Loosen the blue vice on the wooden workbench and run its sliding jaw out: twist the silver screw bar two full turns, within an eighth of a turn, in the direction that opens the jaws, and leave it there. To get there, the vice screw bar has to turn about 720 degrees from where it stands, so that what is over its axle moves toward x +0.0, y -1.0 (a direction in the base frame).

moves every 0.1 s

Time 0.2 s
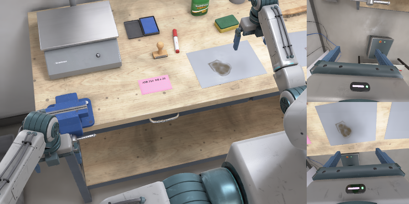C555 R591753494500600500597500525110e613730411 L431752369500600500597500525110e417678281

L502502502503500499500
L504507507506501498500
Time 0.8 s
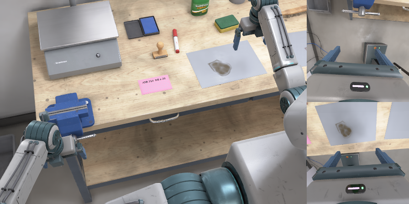C555 R591753494500600500597500525110e613730411 L434760378506598519597490521110e419686279

L514530540530503495500
L514529542533502496500
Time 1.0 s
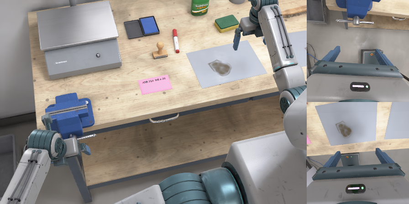C555 R591753493500600500597500525110e613730411 L436765385510593536597483517110e422695277

L514527542536501498500
L513524540538500500500
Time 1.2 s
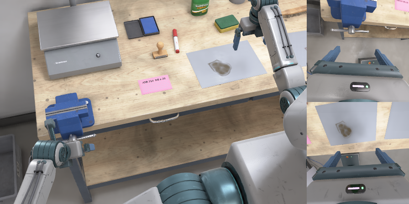C555 R591753493500600500597500525110e613730411 L438770392511584554597479512110e427705274

L513520536539498503500
L512517530538496506500
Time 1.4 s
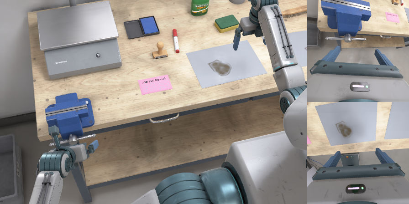C555 R591753493500600500597500525110e613730411 L440774398510570571597478508110e434715271

L512513522537494508500
L511509515535493510500
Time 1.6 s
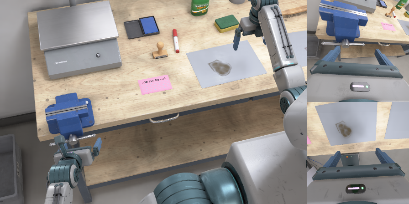C555 R591753493500600500597500525110e613730411 L441776402505554584598481507110e442725268

L511506507533491512500
L512504501530490513500
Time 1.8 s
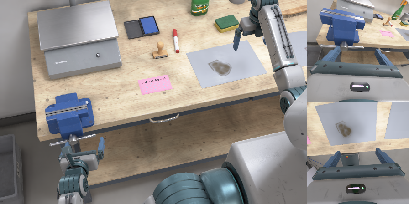C555 R591753493500600500597500525110e613730411 L443777403497538593599486509110e452733265

L513502495527489513500
L514500491523489512500
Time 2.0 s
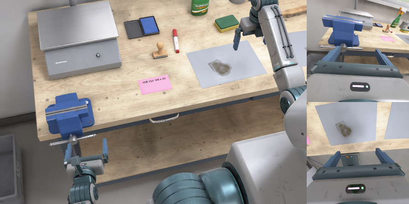C555 R591753493500600500597500525110e613730411 L445778403489523597599491513110e461740263

L513500489520489511500
L512498488516490509500
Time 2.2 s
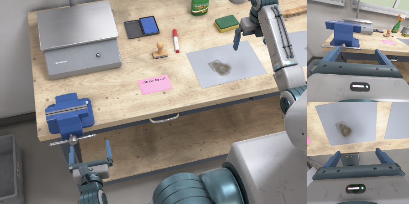C555 R591753493500600500597500525110e613730411 L447778401482511598598496519110e470744262

L510498489512492508500
L509498491508495505500
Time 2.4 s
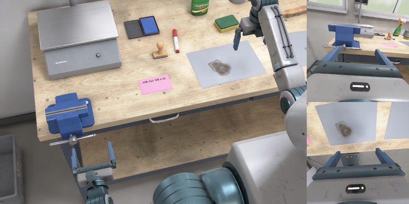C555 R591753493500600500597500525110e613730411 L449778399477503597597499523110e476747261

L506498494505497503500
L503499497
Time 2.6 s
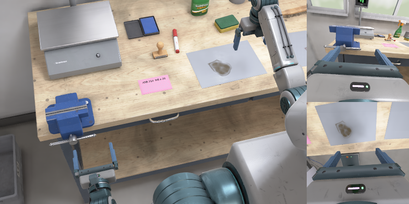C555 R591753493500600500597500525110e613730411 L450778398476500597597500524110e479748261

L501499499501499501500
hold
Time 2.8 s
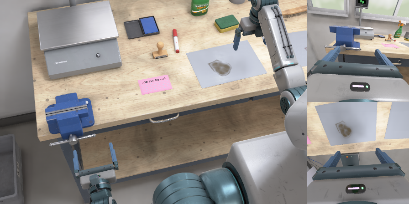C555 R591753493500600500597500525110e613730411 L450778398475500597597500525110e480749261

hold
L501498499
L501498499500500500460
L501498499500500500460
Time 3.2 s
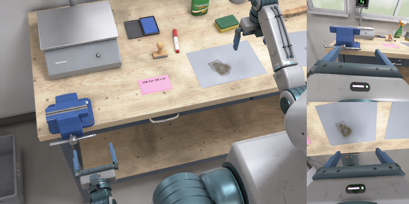C555 R591753494500600500597500525110e613730411 L450778398475500597597500525110e480749261

L501498500500500500460
L500498503
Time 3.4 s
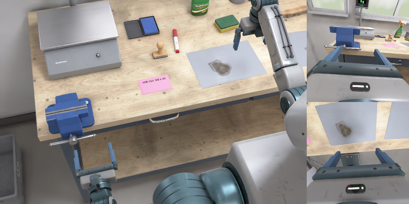C555 R591753493500600500597500525110e613730411 L449778398475500597597500525094e480749261

L499498505500500500460
L498499507500500500460
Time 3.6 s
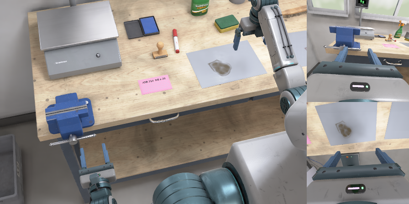C555 R591753493500600500597500525110e613730411 L449778399475500597597500525053e480749262

L497499509500500500460
L496499511500500500467
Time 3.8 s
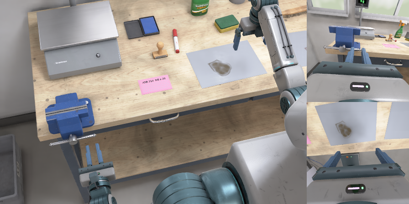C555 R591753494500600500597500525110e613730411 L449778400475500597597500525013e480750263

L495498513
L494499514
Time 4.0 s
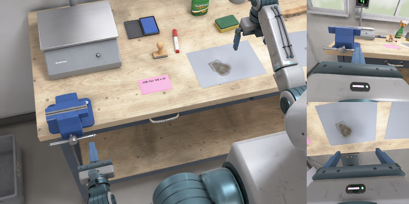C555 R591753493500600500597500525110e613730411 L448778403475500597597500525000e479751265

L494499515
L494498516
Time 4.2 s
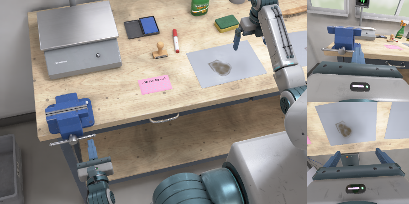C555 R591753494500600500597500525110e613730411 L447778405475500597597500525000e479751267

L495498516
L495498515
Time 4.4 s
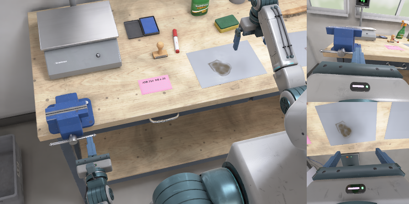C555 R591753494500600500597500525110e613730411 L445778408475500597597500525000e479753270

L496499515
L496499514
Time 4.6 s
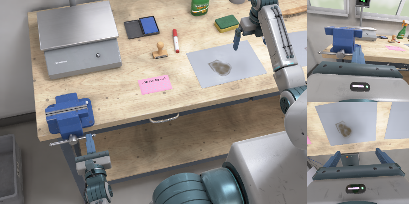C555 R591753494500600500597500525110e613730411 L445778411475500597597500525000e479753273

L497499513
L497499510
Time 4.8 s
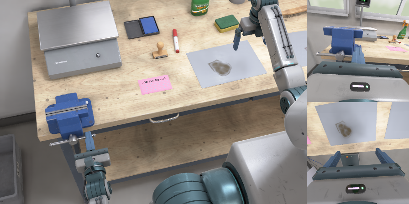C555 R591753494500600500597500525110e613730411 L444778413475500597597500525000e479754275

L498499507
L498499505
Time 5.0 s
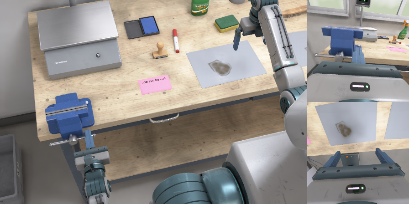C555 R591753494500600500597500525110e613730411 L443778415475500597597500525000e479755277

hold
L499498501
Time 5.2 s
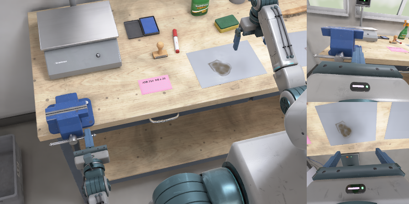C555 R591753494500600500597500525110e613730411 L443778416475500597597500525000e479755277

hold
hold
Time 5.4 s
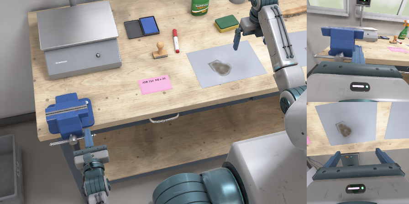C555 R591753493500600500597500525110e613730411 L443778416475500597597500525000e479755278

hold
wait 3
L502497499
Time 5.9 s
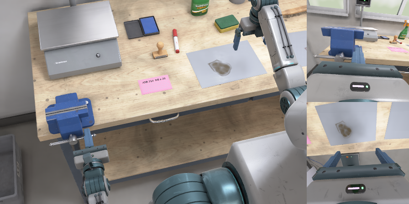C555 R591753493500600500597500525110e613730411 L443778416475500597597500525000e478755278

L502497498
hold
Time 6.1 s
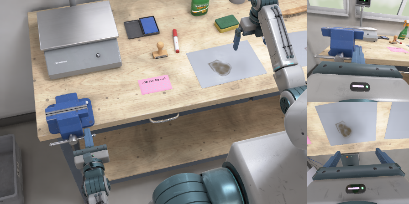C555 R591753494500600500597500525110e613730411 L443778416475500597597500525000e478755277

hold
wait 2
L501500501
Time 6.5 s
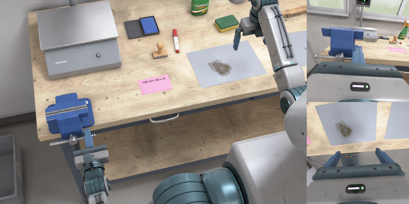C555 R591753493500600500597500525110e613730411 L443778416475500597597500525000e478755277

L501502502
L501504502
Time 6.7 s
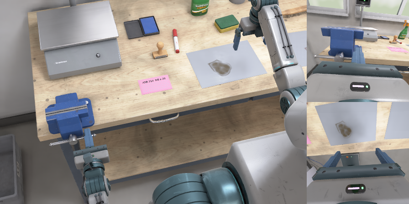C555 R591753493500600500597500525110e613730411 L443779416475500597597500525000e479755278

L502505501
L502505500
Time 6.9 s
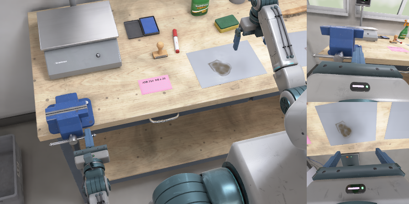C555 R591753494500600500597500525110e613730411 L443780416475500597597500525000e479756278

L503504499
L503504499
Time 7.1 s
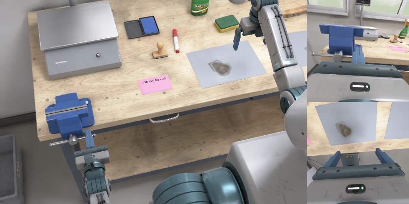C555 R591753494500600500597500525110e613730411 L443781416475500597597500525000e480756279

L503504499
L503505499
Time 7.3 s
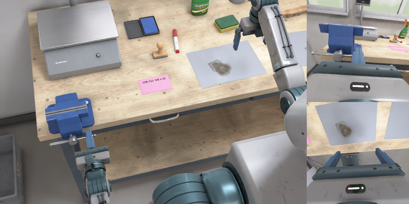C555 R591753493500600500597500525110e613730411 L443781416475500597597500525000e480756279

L502506500
L502507500
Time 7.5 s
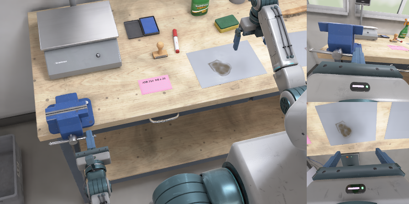C555 R591753493500600500597500525110e613730411 L444783416475500597597500525000e481757279

L501508500
L501509499
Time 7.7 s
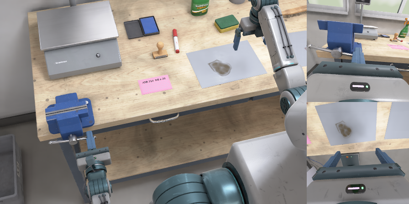C555 R591753493500600500597500525110e613730411 L444784416475500597597500525000e482757280

L501510499
L500511499
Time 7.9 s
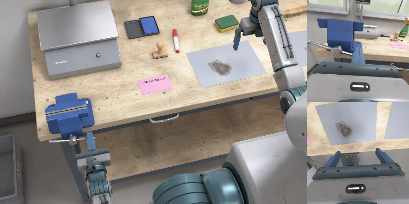C555 R591753493500600500597500525110e613730411 L444785416475500597597500525000e482757281

L500513499
L498513498
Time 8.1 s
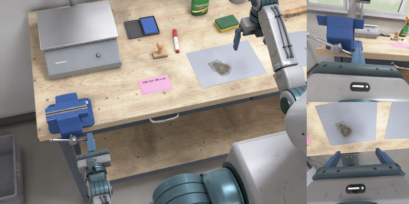C555 R591753493500600500597500525110e613730411 L443787416475500597597500525000e483758281

L496513497
L494514497
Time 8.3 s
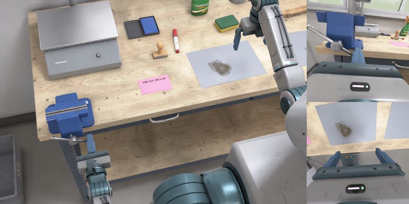C555 R592753493500600500597500525110e613730411 L443790416475500597597500525000e483758282

L492515497
L490515496
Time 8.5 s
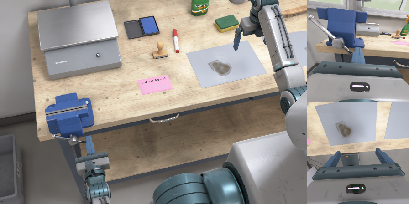C555 R592753493500600500597500525110e613730411 L442792416475499597597500525000e483758283

L487515496
L485513496
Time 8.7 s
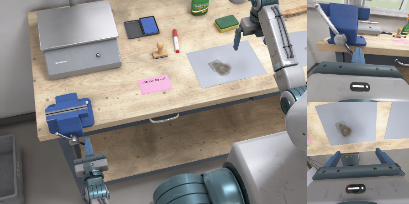C555 R592753493500600500597500525110e613730411 L440794415475499597597500525000e482758284

L484512495
L485510495
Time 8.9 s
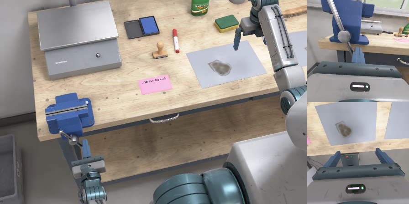C555 R592753493500600500597500525110e613730411 L437797415475500597597500525000e481758285

L485508494
L484506493
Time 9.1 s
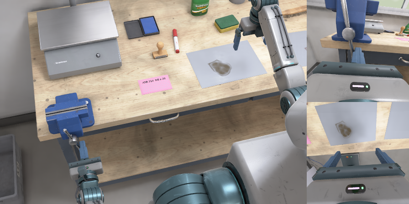C555 R592753494500600500597500525110e613730411 L435798414475500597597500525000e480758286

L484503493500500500500
L482501493
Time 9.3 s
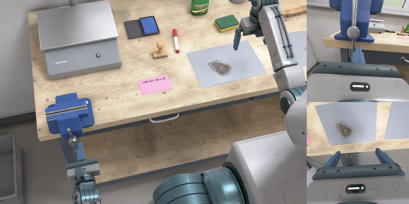C555 R592753494500600500597500525110e613730411 L432799413475500597597500525000e478757286

L481500494
L480498494
